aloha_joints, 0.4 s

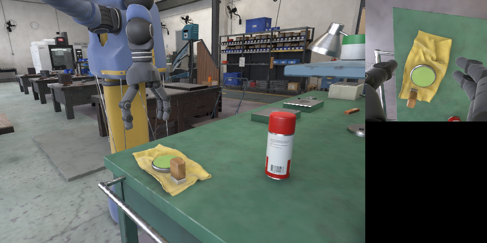R joints 103 50 -117 91 -73 8 37, 811 -438 987, 0 1 -100, -5 100 1, 112, tips 0 -68 177, 15 67 178, -15 67 178. Torso joints 789. Camera 1411 -822 1175, -72 64 -28, 67 74 -3
[1.805, 0.875, -2.044, 1.585, -1.269, 0.146, 0.650, 0.73, 0.000, -0.068, 0.177, 0.015, 0.067, 0.178, -0.015, 0.067, 0.178, 0.789]

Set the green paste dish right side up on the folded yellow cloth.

done
